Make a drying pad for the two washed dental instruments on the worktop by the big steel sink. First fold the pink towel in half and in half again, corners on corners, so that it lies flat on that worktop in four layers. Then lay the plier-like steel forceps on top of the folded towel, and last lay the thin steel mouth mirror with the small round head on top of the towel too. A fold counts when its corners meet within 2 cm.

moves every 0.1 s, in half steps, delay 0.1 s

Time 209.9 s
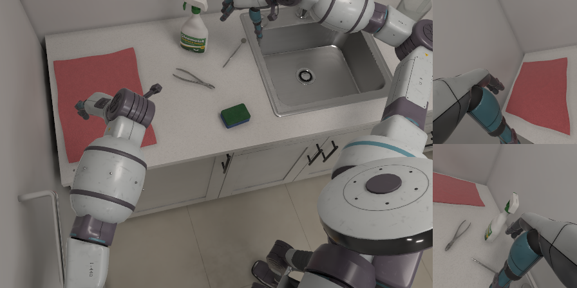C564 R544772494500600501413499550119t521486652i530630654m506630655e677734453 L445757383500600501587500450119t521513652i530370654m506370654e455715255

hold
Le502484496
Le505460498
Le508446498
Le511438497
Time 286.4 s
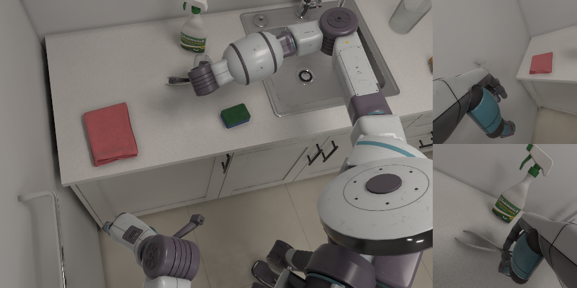C564 R509813459501600508506492599000t524543634i527568637m509555580e614738463 L473747300500600500587500450060t521482653i530402655m505402654e489705171

R461500467499432502500e532486504
R461498467499432502500e532490504
R460500469499432502500e532492504
R462502470497430501500e530494503
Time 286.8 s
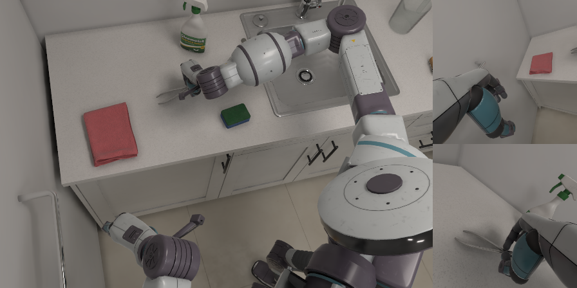C564 R500812453497600508457492590000t524543634i527568637m509555580e619736464 L473747300500600500587500450060t521482653i530402655m505402654e489705171

R459496471496430503500e527492501
R462500470496432503500e520492502
R462500470498432504500e509492500
R462500470497432501500e502492501
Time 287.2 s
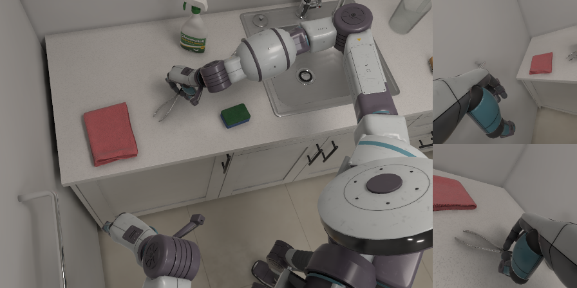C564 R491813446495600505419493558000t524543634i527568637m509555580e623734464 L473747300500600500587500450060t521482653i530402655m505402654e489705171

R459496471497432501500e487484500
R461500472496436503500e478484499
R463500476496442503500e467472498
R467500477497446501500e461474497
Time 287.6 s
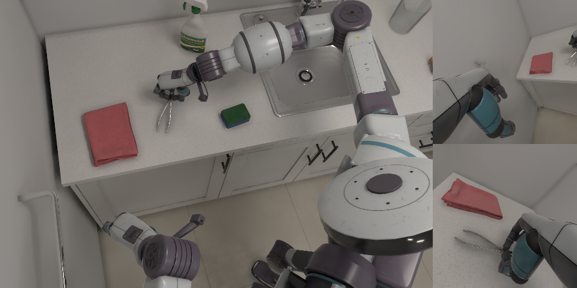C564 R482813439493600501400493507000t524543634i527568637m509555580e618730464 L473747300500600500587500450060t521482653i530402655m505402654e489705171

R466496479499448502500e457486495
R469500478499448502500e457508495
R466498479499448502500e458540493
R466500475498446499500e451566489
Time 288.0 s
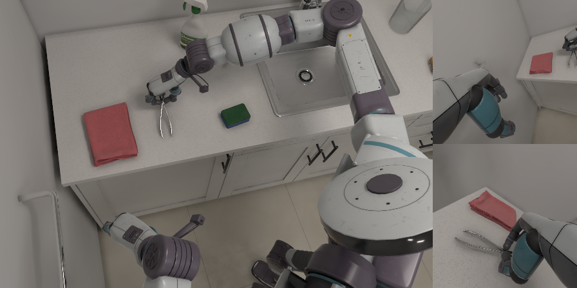C564 R476813435492600499404492472000t524543634i527568637m509555580e611729464 L473747300500600500587500450060t521482653i530402655m505402654e489705171

R464498474498442499500
R461500472498436499500
R457498470500432500500
R455500469500432500500e396528462
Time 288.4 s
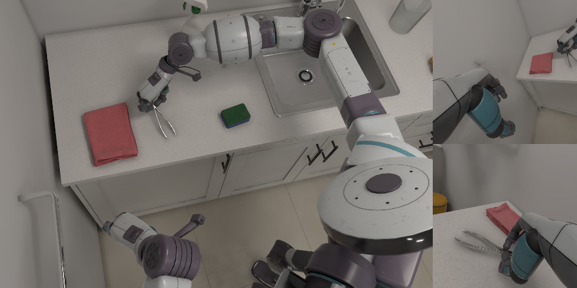C564 R467813428495600494429492430000t524543634i527568637m509555580e593743459 L473747300500600500587500450060t521482653i530402655m505402654e489705171

R457500470500432500500e388518455
R457498470500432500500e384512446
R461502472503436499500e385508440
R463504476503444499500e396502437
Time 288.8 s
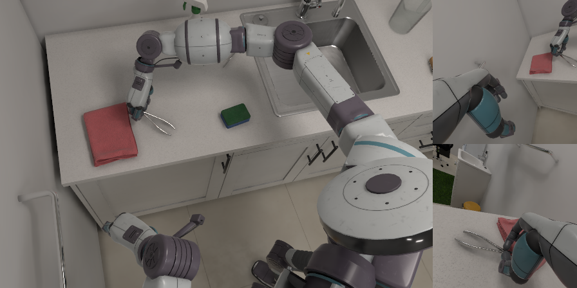C564 R458813422497600491473491404000t524543634i527568637m509555580e569747448 L473747300500600500587500450060t521482653i530402655m505402654e489705171

R472508480503456499500e414502444
R480514487504470497500e438502455
R489518494504482497500
R496518498503492499500
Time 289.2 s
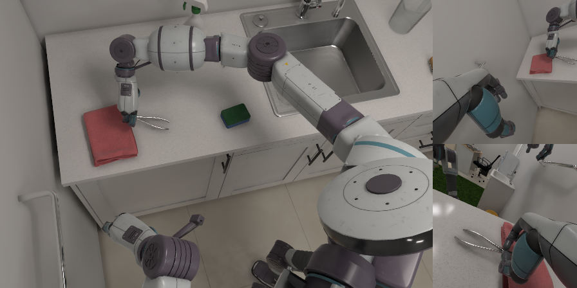C564 R453815418500600491500491400000t524543634i527568637m509555580e557747440 L473747300500600500587500450060t521482653i530402655m505402654e489705171

R500516500
R502512501
R499506502
hold
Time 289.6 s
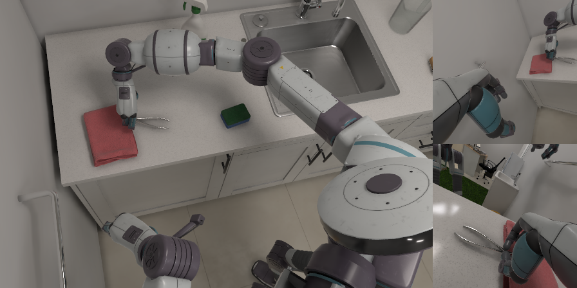C564 R452818418500600492504492400000t524543634i527568637m509555580e554749438 L473747300500600500587500450060t521482653i530402655m505402654e489705171

R500500500
hold
hold
R500506500t501509496i501492496
R500510500t499500500i500499500
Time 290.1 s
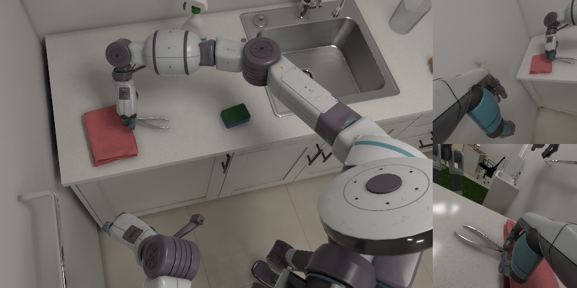C564 R452818418501600492503492400000t524543634i527568637m509555580e554749438 L473747300500600500587500450060t521482653i530402655m505402654e489705171

Rt500499500i500501500
hold
Rt500499499i500502500
Rt500498500i500502500
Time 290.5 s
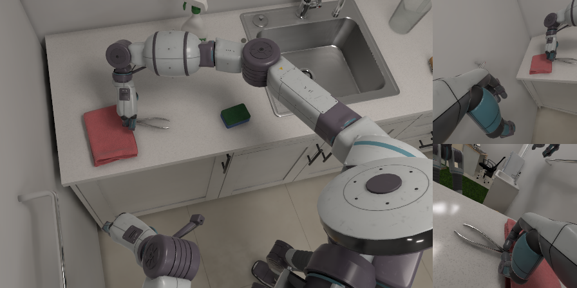C564 R452820418501600492503492400000t524541635i527568637m509555580e554750438 L473747300500600500587500450060t521482653i530402655m505402654e489705171

Rt500495500i499505500m500500501
Rt500493499i499510499m500499506
R504502500t500492499i498512499m500500507
R509504500t500491499i499512499m500500507
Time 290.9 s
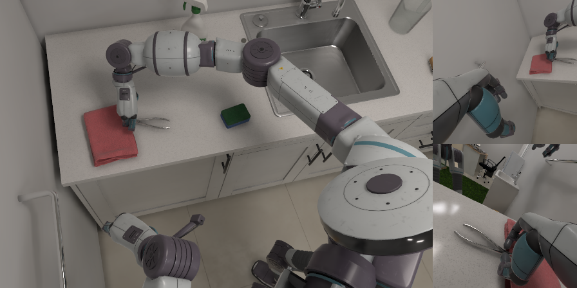C564 R452820418500600492503492400006t524537634i527574636m509555581e554750438 L473747300500600500587500450060t521482653i530402655m505402654e489705171

R515506501t500490500i499511500m500500507
R520506502i499508500m500499506
R522508501502500501500t500497500
R525508500m500500502
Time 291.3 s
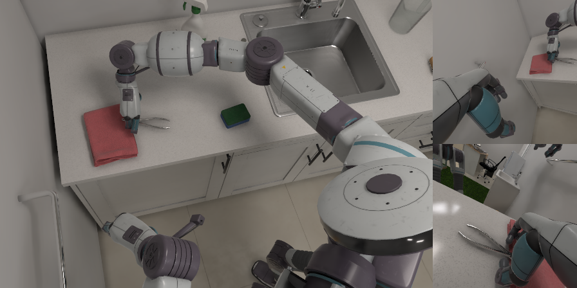C564 R455821418500600493503493400024t524526633i525588636m509554591e558750440 L473747300500600500587500450060t521482653i530402655m505402654e489705171

R523508499t500501500e521496516
R521508503
R515506501501500498500
R510504499
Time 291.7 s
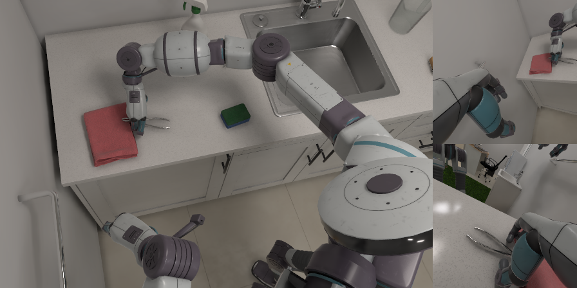C564 R461823418500600494503494400025t524526633i525590636m509554593e563750444 L473747300500600500587500450060t521482653i530402655m505402654e489705171

R504500500
hold
hold
hold
